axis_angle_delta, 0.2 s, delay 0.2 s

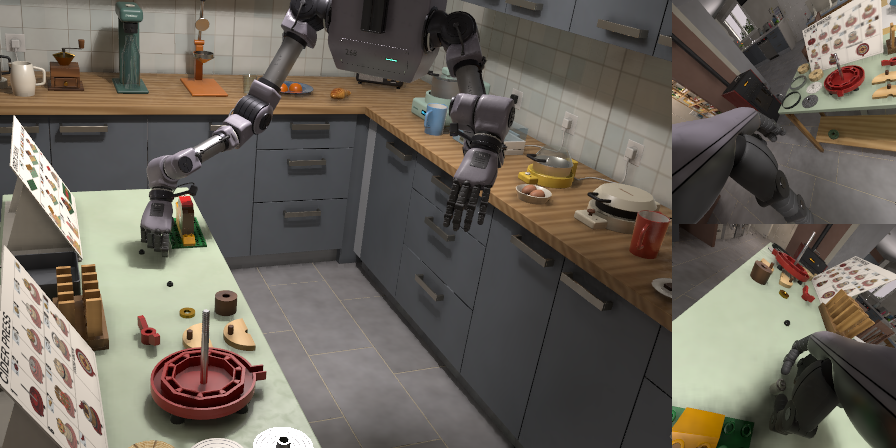R 570 -339 850, 0 0 -100, 88 47 0, 15, tips 15 25 108, 23 67 110, 5 43 74, -11 40 66, -27 37 60. L 593 425 1179, 0 0 -100, -100 0 0, 96, tips 15 12 123, 26 -105 124, 5 -106 125, -16 -106 122, -40 -102 103. Base. Camera 1973 705 1730, -85 -34 -40, -41 91 10

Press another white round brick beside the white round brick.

right position: 0.0 0.0 -0.5; rotation: -0.69 -0.71 -0.16 0.1; gripper: 1.5; thumb: 0.0 0.0 0.0; index: 0.0 0.0 0.0; middle: 0.0 0.0 0.0; ring: 0.0 0.0 0.0; little: -0.1 0.0 -0.1
left position: 0.0 0.0 0.0; thumb: 0.0 0.0 0.0
base: 0.0 0.0 0.0
